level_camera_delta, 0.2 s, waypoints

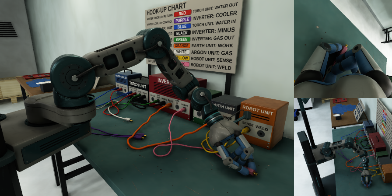R 295 374 493, 40 65 -65, -85 0 -52, 12, tips 0 -17 160, -12 0 130, 0 14 156, 23 0 97. Base. Camera 391, -1 28 96, 100 2 0

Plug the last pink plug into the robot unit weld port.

R500503499500500501488t500502499i500500499m500492497r501500502 B500500500
